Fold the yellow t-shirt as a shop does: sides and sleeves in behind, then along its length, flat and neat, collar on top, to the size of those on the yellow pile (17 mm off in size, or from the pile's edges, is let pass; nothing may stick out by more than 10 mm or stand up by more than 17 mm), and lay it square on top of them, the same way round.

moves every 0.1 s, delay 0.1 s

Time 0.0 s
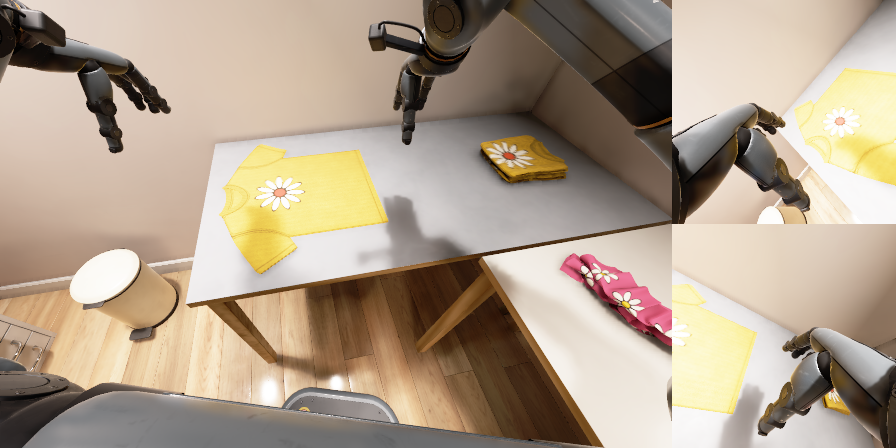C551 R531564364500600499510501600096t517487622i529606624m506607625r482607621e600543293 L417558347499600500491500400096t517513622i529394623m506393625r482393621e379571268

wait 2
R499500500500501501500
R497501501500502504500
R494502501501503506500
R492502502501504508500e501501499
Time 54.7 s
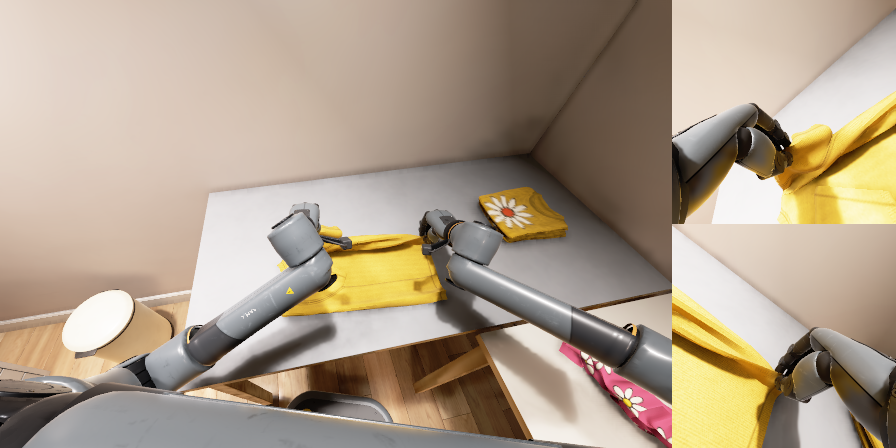C551 R562647356499598519493481598000t517541622i524557624m506558624r487553621e617589251 L484631345499598519506519402000t517459621i524443624m506443623r487446621e420619259

R500503496504500500500 L501513481504500500500
R500503496504500500500 L501514482504500500500
R500503497504500500500 L501514483504500500500e490498484
R500504497504500501500 L501516484504500501500e491498486
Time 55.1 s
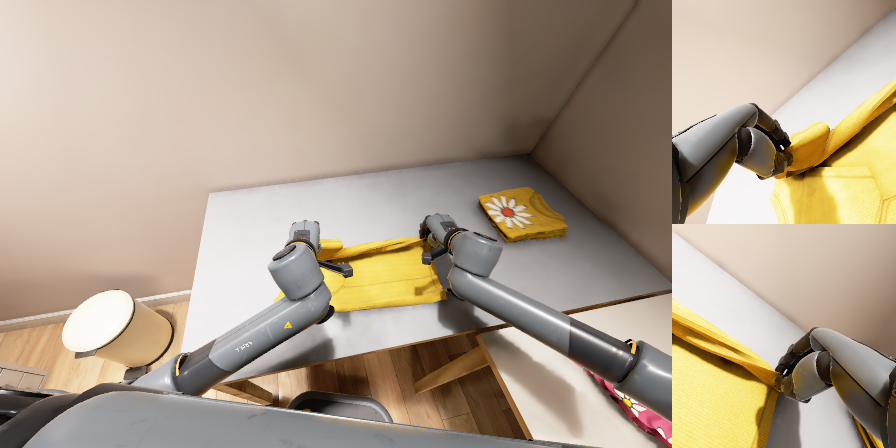C551 R562648355499597525494475596000t517541622i524557624m506558624r487553621e616591247 L485636337499597526506526404000t517459621i524443624m506443623r487446621e417620250

R500504498503500501500 L501517486503500501500e493498486
R501504498503500500500 L500517487503500500500e494498486
R501503498503500500500 L500516488e494498488
R500503498502500500500 L500515490502500500500e496498490
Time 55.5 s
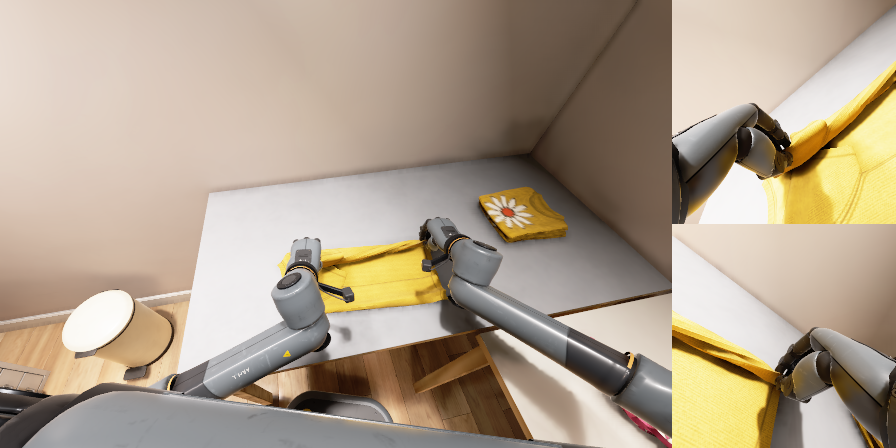C551 R562650354498595530494470595000t517541622i524557624m506558624r487553621e615594243 L485643331498595531506531405000t517459621i524443624m506443623r487446621e413619244

R500502498502500500500 L500512491e497498492
R500503498502500500500 L501510492502500500500
R500503499 L500509494
R500502500501500500500 L500507496
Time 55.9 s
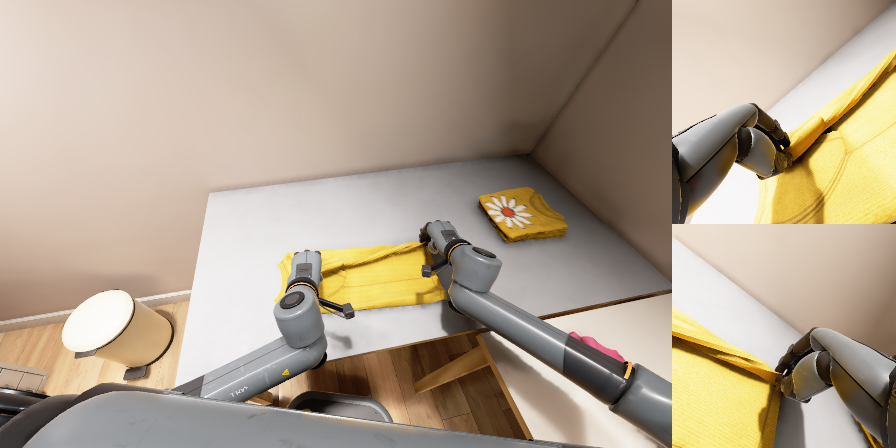C551 R562651353498594533494467594000t517541622i524557624m506558624r487553621e614596241 L486648327498594533506533406000t517459621i524443624m506443623r487446621e412618240

hold
hold
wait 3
R500499499
hold
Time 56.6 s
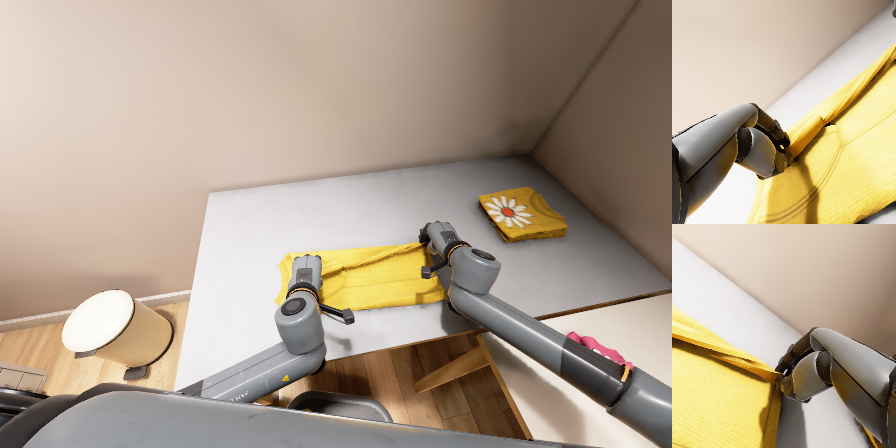C551 R562652353498594534494466594000t517541622i524557624m506558624r487553621e614597241 L486650326498594534506534406000t517459621i524443624m506443623r487446621e412618239

hold
hold
R500500497503500500500 L499502498502500500500
R500501494505500500500 L500504496504500500500
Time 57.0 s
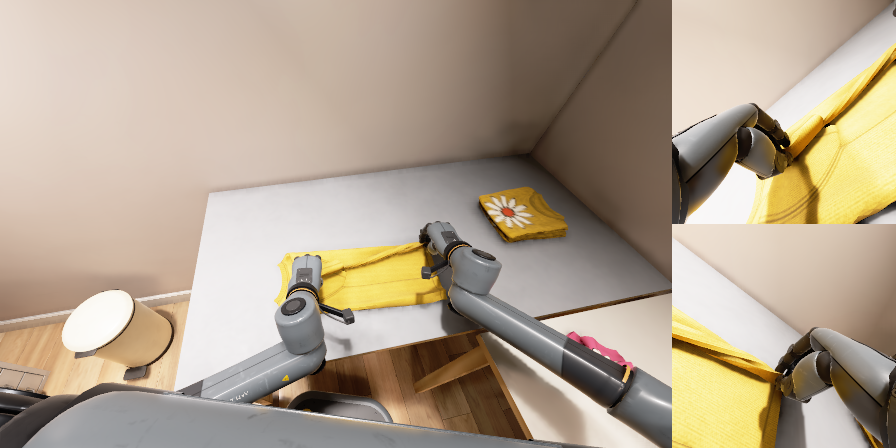C551 R562651353498594535494465594000t517541622i524557624m506558624r487553621e614596240 L486650326498594534506534406000t517459621i524443624m506443623r487446621e412618239

R500502493506500501500 L500504495504500500500
R501502494505500501500e495507487 L500503495504500500500
R501502496504500500500e497504491 L500502497
R500501497e497503494 L500501498502500500500
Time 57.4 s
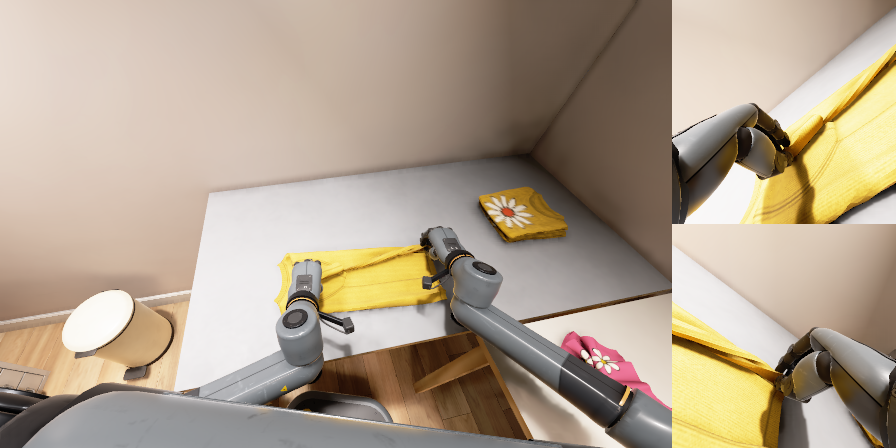C551 R563652351497591542494458591000t517541622i524557624m506558624r487553621e612600234 L486651324498592540506540408000t517459621i524443624m506443623r487446621e410617237

R499500498501500500500t501505498i500495498m500498499r500501500e498502496 Lt501497499i500504499m500501500r500499500
Rt500497501i500501500m500501500r500505500 Lt500504501i500499500m500497501r499494500
R500499500t500488501i501508500m500508500r499508499 L500499499t500512502i501492501m500492501r499492500
R501499500t500492502i500504501m500504501r499507500 Lt500509502i500495501m500495501
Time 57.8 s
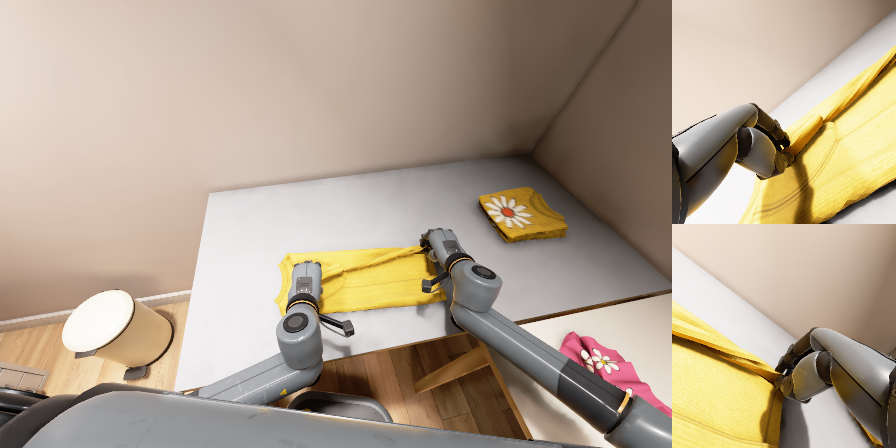C551 R562652350497590543494457590002t517539622i524558624m506558624r487556621e611601233 L486651324498591541506541409003t517461622i524442624m506442624r487443621e410617237

R501498499t500489501i501508500m500508500r499509500 L500499500t500512501i501491500m500492500r499491500
R500498499499500500500t500496500i500503500m500502500r500505500 L500498500t500504501i500498500m500498500r500496500
R500498500498500500500t500492500i501507500m500507500r499509500 L500497499499500500500t500507500i501494500m500493500r499492500
R499497500498500500500t500498500i500502500m500501500r500502500 L500497499t500502500i500498500m500498500r500497500
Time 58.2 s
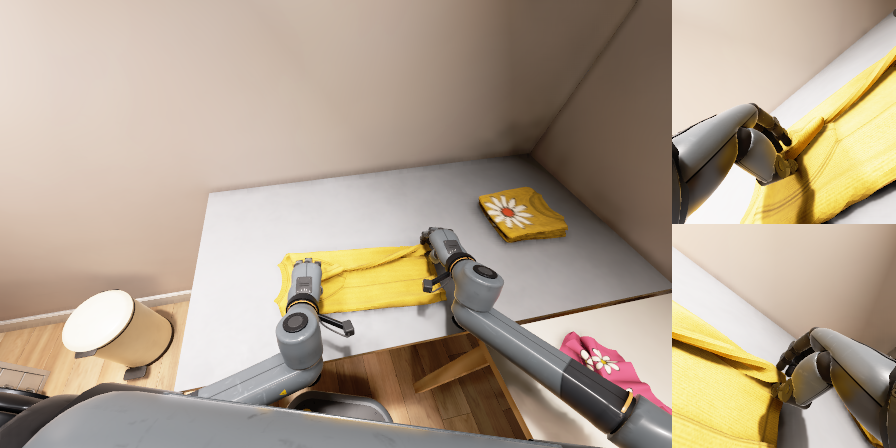C551 R563651350497591542494458590020t517528623i525565624m506565624r486565621e612600233 L486651324498591541506541409022t517472624i525434625m506434624r486435621e410617237

R499497500497500500500t500494500i501506500m500506500r499507500 L500497499499500500500t500507500i501493500m500493500r499493500
R500497500497500500500t500490500i501510500m500510500r499510500 L500497499499500500500t500511500i501489500m500490500r499489500
Rt500487500i501513500m500513500r499512500 Lt500512500i501488500m500488500r499488500
Ri501509500r499509500
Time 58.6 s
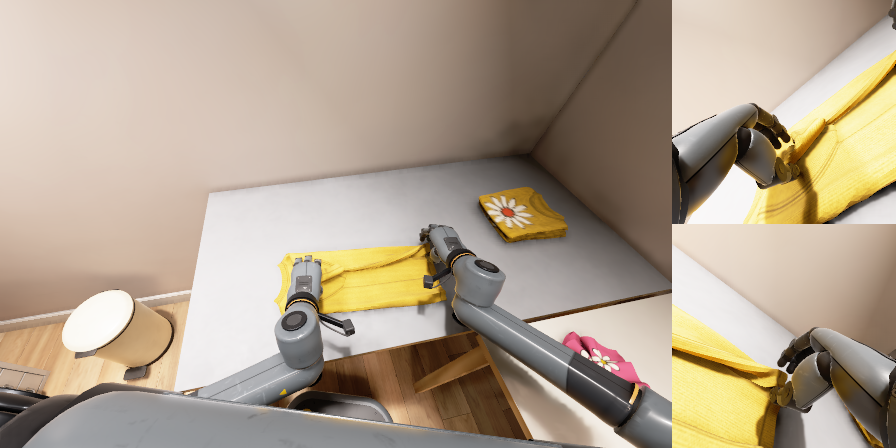C551 R563650350497592539494461592038t517520624i526574625m506574625r485575621e614597235 L486649323498592539506539408040t517481624i526425625m506425625r485425621e410617236

hold
hold
hold
hold
R500498501496500499500 L501498505496498500500
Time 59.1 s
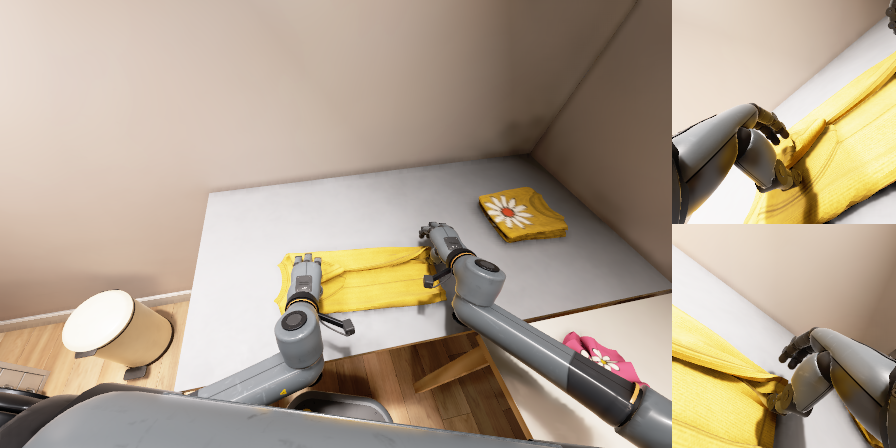C551 R563650350497592539494461592052t517513623i527581625m506581625r484581621e614597235 L486649323498592539506539408051t517487624i527419625m506419625r484419621e410617236

R499497502492500499500 L503496510492496500500
R499497503490500500500 L504495513490496499500
R499497503489500500500 L504497513489496499500
R499497503488500499500 L504497513488495498500
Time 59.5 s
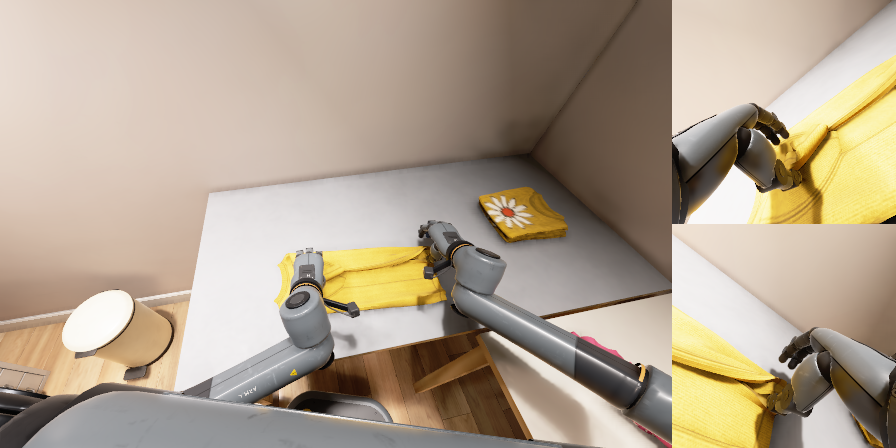C551 R562649350498596528494472596052t517513623i527581625m506581625r484581621e616593240 L487648327497596528511528405051t517487624i527419625m506419625r484419621e415620239

R498497503486500499500 L505498514487494498500
R499498503485500499500 L505499515486493497500
R499499504484500499500e502483527 L506499516485493497500e527506524
R499499504485500499500e499485527 L506499515485494497500
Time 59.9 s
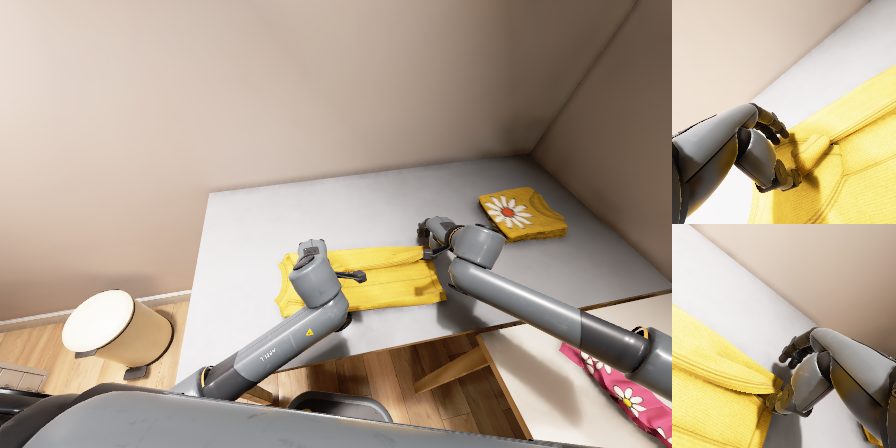C551 R562649351500600508494492599052t517513623i527581625m506581625r484581621e618586250 L489648333500600508521508403051t517487624i527419625m506419625r484419621e426623246

R499498503486500499500 L506499514486494497500
R499499502487500499500 L505500510488494497500e516499522
R499499501490500500500 L504500506491495498500e505497522
R499500500493500500500 L502501503493497498500e502497514
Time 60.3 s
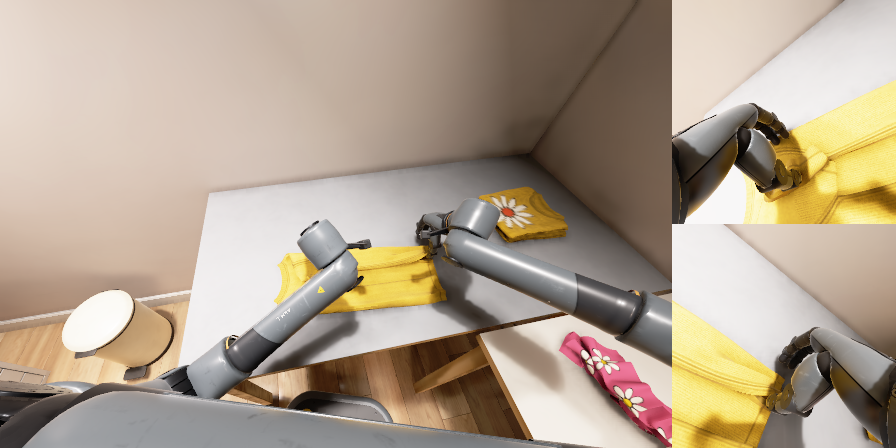C551 R562649351501599488493512599052t517513623i527581625m506581625r484581621e617581260 L491648337504599488529488405051t517487624i527419625m506419625r484419621e436624257

R499500498495500499500 L501503501495497498500
R499501495496500499500 L502504499497498499500
R500501494 L502504498498499500500
R500501493499500500500 L502502497e499500501
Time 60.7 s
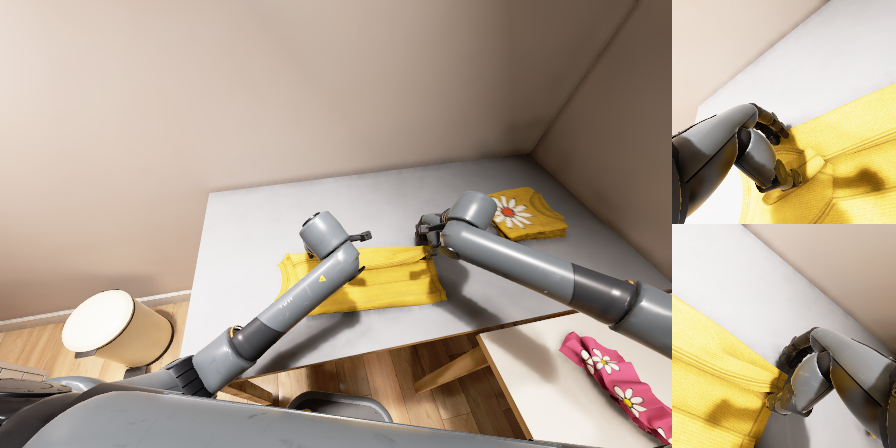C551 R561649350502598480494520598052t517513623i527581625m506581625r484581621e616580263 L492650337507598482532481407051t517487624i527419625m506419625r484419621e437623260

R500501492 L502501495e495499501
R500501491 L503501493e496500499
R500500490 L504500491e499501496
R501500489 L504500489e500501494
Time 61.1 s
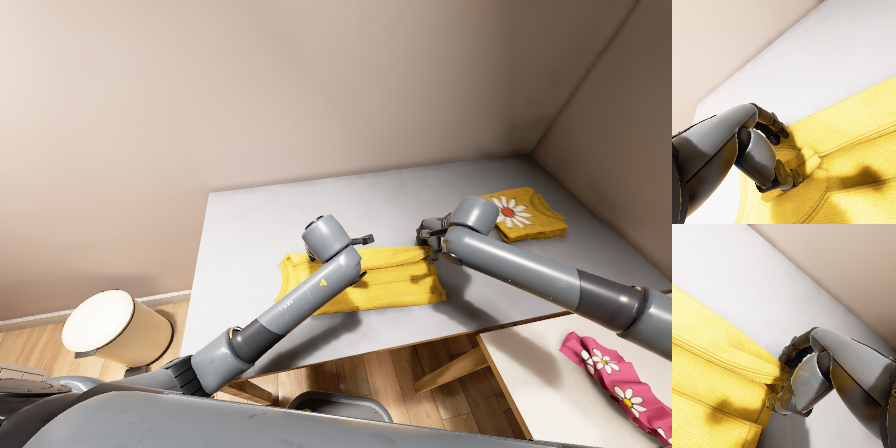C551 R561649346502598480494520598052t517513623i527581625m506581625r484581621e617580261 L493650335507598481533480408051t517487624i527419625m506419625r484419621e436623260

R501500488 L505500487e500501493
R500500487 L505500485
R501500486 L506500483
R502500485 L506500482
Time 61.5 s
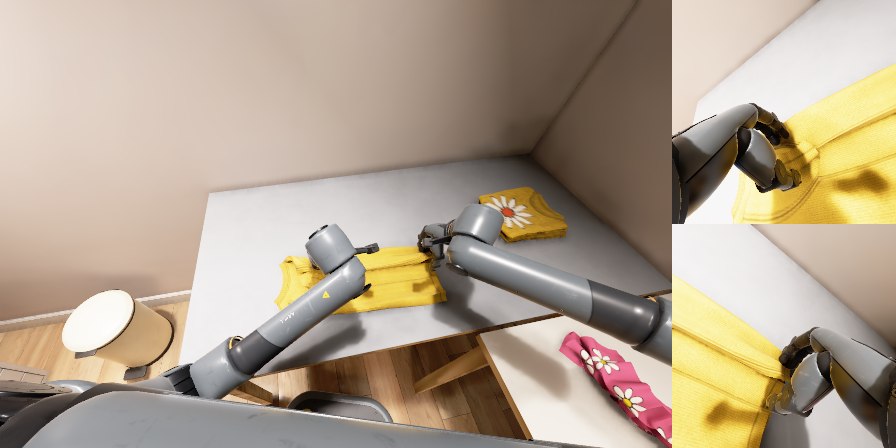C551 R562649341502598480494520598052t517513623i527581625m506581625r484581621e619579258 L495650329507598481533480408051t517487624i527419625m506419625r484419621e436624257

R501500485 L506500483
R501500490 L504501488
hold
hold
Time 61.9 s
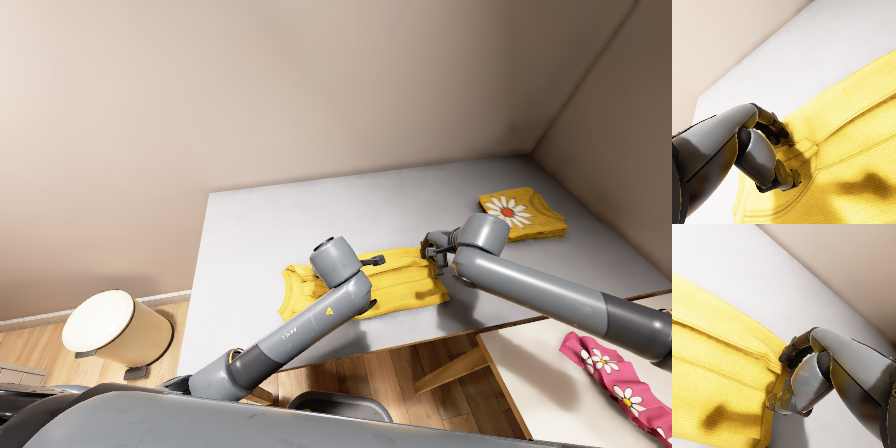C551 R562649336502598480494520598052t517513623i527581625m506581625r484581621e621577254 L497650323507598482533480408051t517487624i527419625m506419625r484419621e436625254

hold
hold
hold
R500499497 L499500501
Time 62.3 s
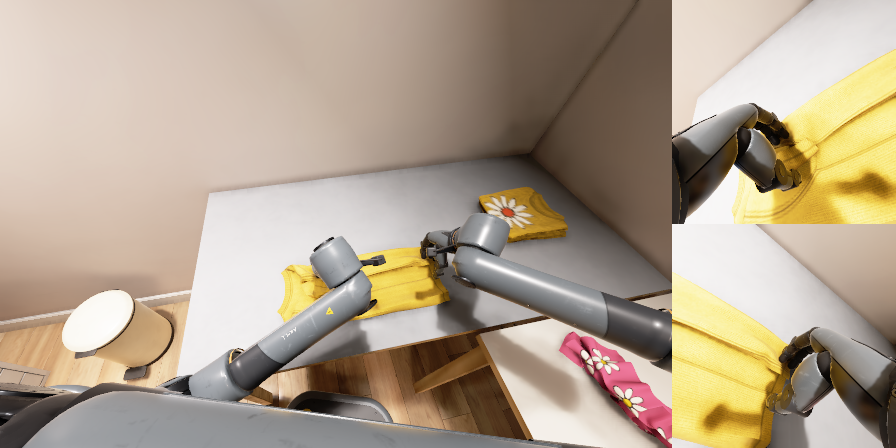C551 R562650336502598480494520598052t517513623i527581625m506581625r484581621e621577254 L497650323507598481533480408051t517487624i527419625m506419625r484419621e436625254

R500499495 L499500503
R500498495 L498500504
R501497495 L498500504
R501496495 L498500505
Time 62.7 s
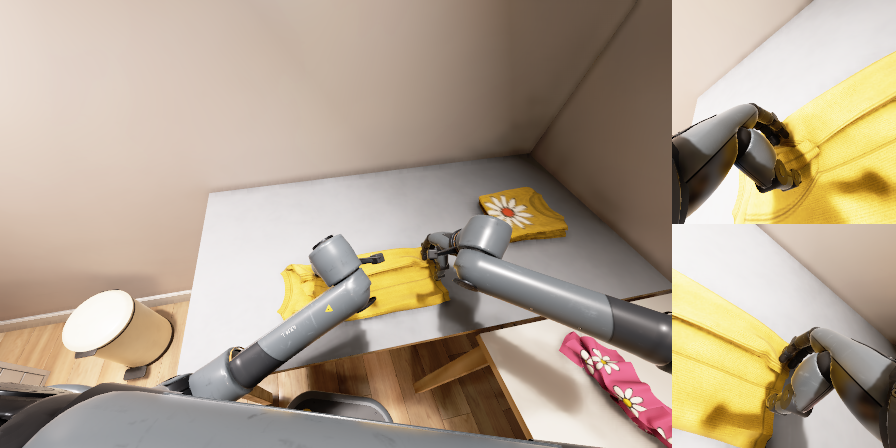C551 R562649334502598480494520598052t517513623i527581625m506581625r484581621e622577253 L497650324507598481533480408051t517487624i527419625m506419625r484419621e436625254

R500496496 L498499505
R500495497 L498499505
R500493497501500500500 L498500505
R500492497502500500500 L498501506
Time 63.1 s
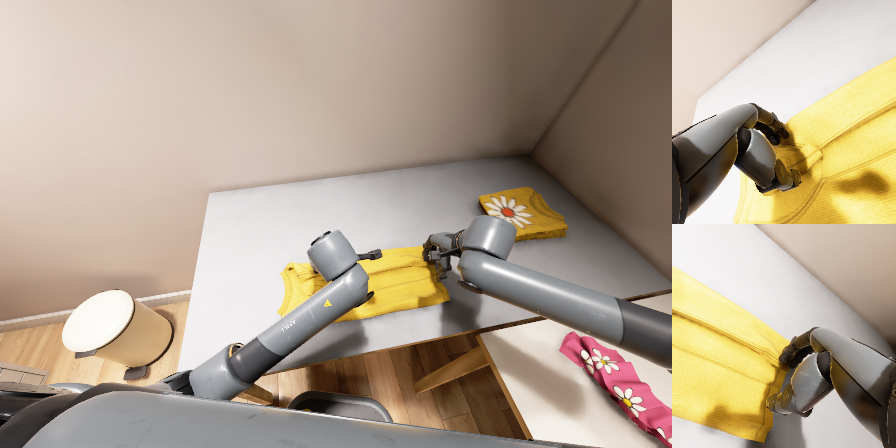C551 R563647332502598480494520598052t517513623i527581625m506581625r484581621e623575251 L496650327507598481533480408051t517487624i527419625m506419625r484419621e436624255

R500491497503500500500 L498500506
R500489497503500500500 L497500507
R500488497504500501500 L497499507
R500487498505500501500 L497499507
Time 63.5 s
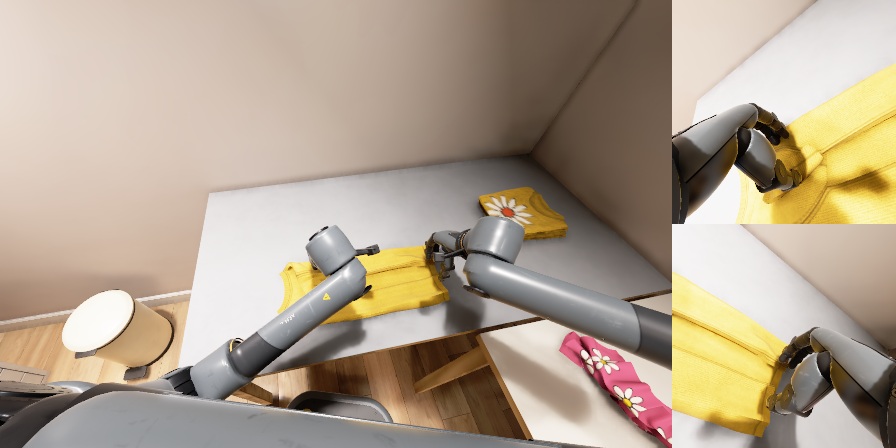C551 R563642331501599485493515599052t517513623i527581625m506581625r484581621e624573249 L495650329507598481533480408051t517487624i527419625m506419625r484419621e436624257

R500487498504500500500 L498500507
R500492498502500500500 L498500505
R500497499501500500500 L499500502
hold
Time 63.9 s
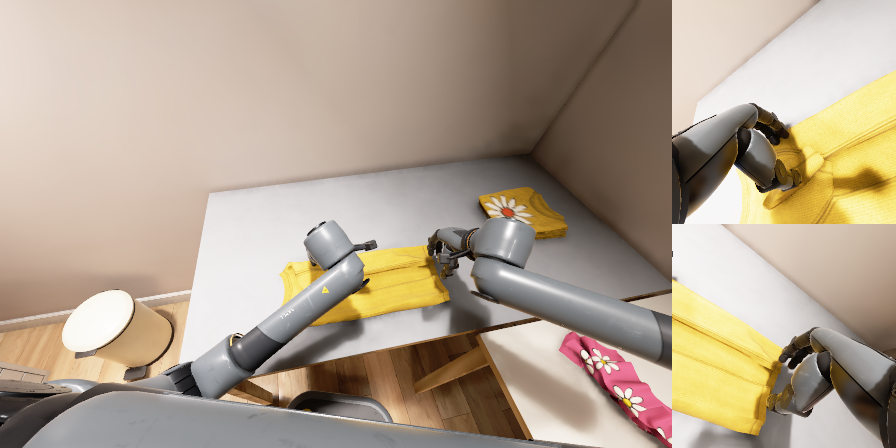C551 R563638331501599490493510599052t517513623i527581625m506581625r484581621e625570246 L494650332507598481533480408051t517487624i527419625m506419625r484419621e437624258

hold
L499500502499501499500t500498500r500502500
L497500504498503499500i500503500m500503500r500503500
L496500505498504499500t500494500m500501500r501506500
L496500505498504499500t500490499i500505500m500502500
